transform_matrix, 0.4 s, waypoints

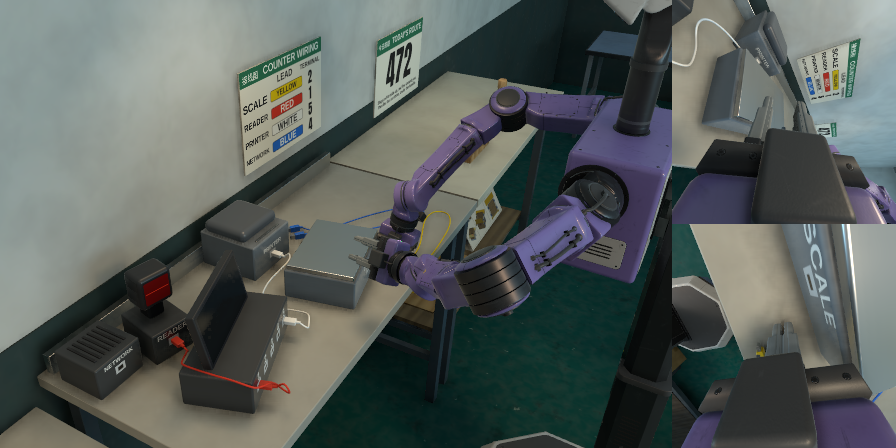R 523 74 21, 15 18 -97, 99 5 16, 3. L 510 260 188, 94 -30 -18, -1 -52 85, 32. Base. Camera -75 1326 992, 44 -73 -52, -85 -52 1
right matrix: -0.074 0.986 0.149 0.523 0.983 0.048 0.176 0.074 0.166 0.159 -0.973 0.021; gripper: 0.003
left matrix: 0.347 -0.008 0.938 0.510 0.798 -0.523 -0.299 0.260 0.493 0.852 -0.176 0.188; gripper: 0.032
base: 0.000 0.000 0.000

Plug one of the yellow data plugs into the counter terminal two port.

right matrix: -0.065 0.987 0.145 0.513 0.983 0.038 0.181 0.060 0.173 0.155 -0.973 0.087; gripper: 0.000
left matrix: 0.347 -0.007 0.938 0.506 0.798 -0.523 -0.300 0.234 0.493 0.852 -0.176 0.178
